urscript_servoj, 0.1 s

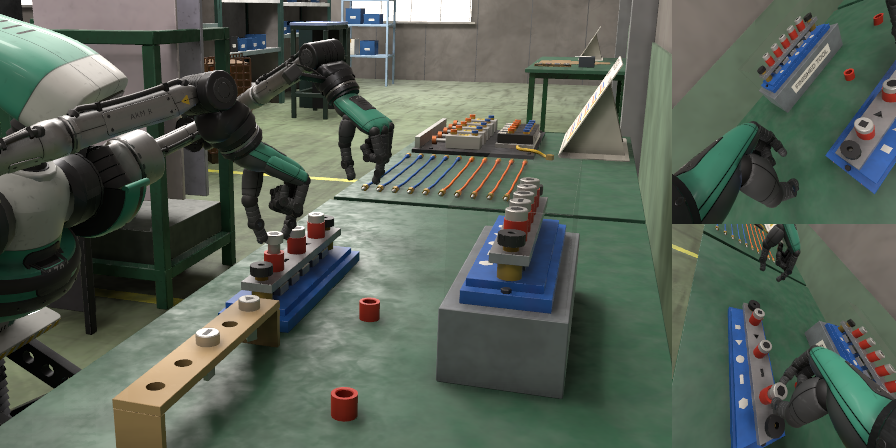R joints 144 39 -95 103 108 -64 17, 539 -12 112, -1 0 -100, 65 76 -1, 11, tips 15 28 124, 15 63 125, 7 45 63, -10 43 56, -22 42 51. L joints 145 68 -95 97 101 -78 9, 589 292 136, 0 -1 -100, -93 38 0, 22, tips 15 -21 124, 15 -73 125, 7 -43 74, -10 -40 66, -21 -39 60. Torso joints 76. Base. Camera 913 -1015 410, -26 93 -26, 96 28 0
servoj([2.5203, 0.6781, -1.6662, 1.7963, 1.8860, -1.1122, 0.3017]) # right
rq_move(226) # right
set_thumb([0.015, 0.028, 0.124]) # right
set_index([0.015, 0.063, 0.125]) # right
set_middle([0.007, 0.045, 0.063]) # right
set_ring([-0.010, 0.043, 0.056]) # right
set_little([-0.022, 0.042, 0.051]) # right
servoj([2.5364, 1.1825, -1.6518, 1.6927, 1.7565, -1.3534, 0.1650]) # left
rq_move(196) # left
set_thumb([0.015, -0.021, 0.124]) # left
set_index([0.015, -0.073, 0.125]) # left
set_middle([0.007, -0.043, 0.074]) # left
set_ring([-0.010, -0.040, 0.066]) # left
set_little([-0.021, -0.039, 0.060]) # left
set_torso([0.076])
set_base([0.000, 0.000, 0.0000])

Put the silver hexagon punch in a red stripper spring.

servoj([2.5177, 0.6792, -1.6671, 1.8014, 1.8824, -1.1089, 0.3051]) # right
rq_move(255) # right
set_thumb([0.016, 0.044, 0.119]) # right
set_index([0.017, 0.048, 0.120]) # right
set_middle([0.007, 0.044, 0.063]) # right
set_little([-0.021, 0.041, 0.052]) # right
set_thumb([0.015, -0.020, 0.124]) # left
set_base([0.000, 0.000, -0.0002])
